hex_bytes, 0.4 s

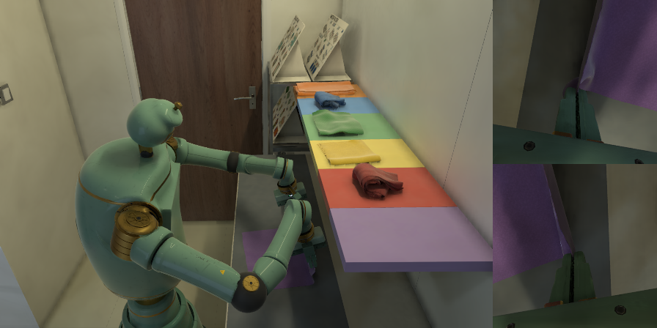R 182 839 848, 27 96 2, 96 -27 7, 2. L 162 837 1101, 27 96 2, -96 27 -7, 2. Base. Camera 1767, -2 49 87, 100 3 0

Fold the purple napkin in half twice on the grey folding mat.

800800800800800800F94800800800800800800F944F5800800
